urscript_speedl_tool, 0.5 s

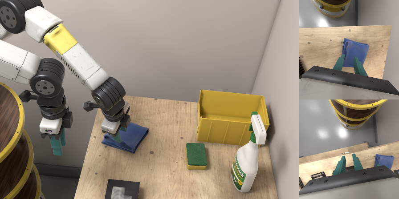R -214 868 715, 0 100 0, 9 0 100, 26. L -46 985 877, 12 96 27, 37 -30 88, 34. Camera 1951, 4 68 73, 100 -5 0

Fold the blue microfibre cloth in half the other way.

speedl(in_tool([0.000, 0.000, 0.000, 0.00, 0.00, 0.00]), a=5) # right
rq_move(195) # right
speedl(in_tool([0.061, 0.152, -0.089, 0.41, 0.01, 0.01]), a=5) # left
rq_move(177) # left
